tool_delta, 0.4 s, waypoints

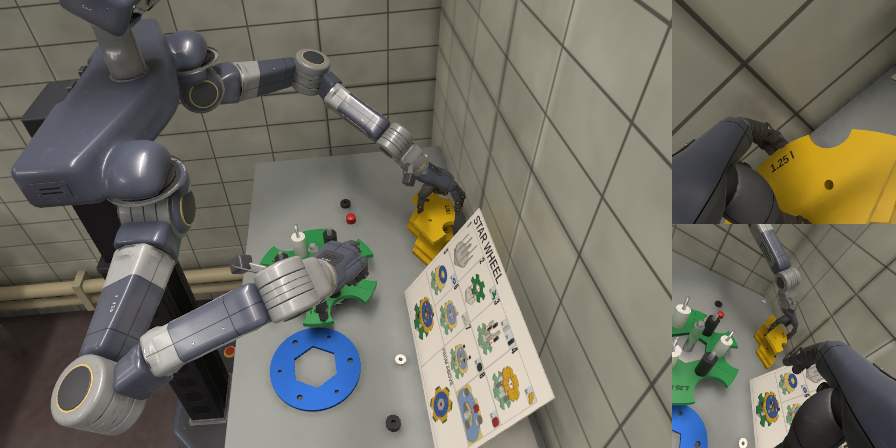R -46 659 536, 9 98 20, 41 -21 89, 96, tips 15 -12 123, 24 106 124, 6 106 126, -10 40 66, -21 39 60. L 203 885 960, 0 100 -1, -100 0 4, 77, tips 15 -2 125, 24 -94 126, 6 -94 125, -9 -40 58, -21 -40 53. Base. Camera 974, -5 69 72, 100 7 0

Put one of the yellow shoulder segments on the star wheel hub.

R500500500t500500500i500500500m500500500r500500500l500500500 L518555430500500532486t503457494i498523500m500522497r499499499l500499498 B500500500
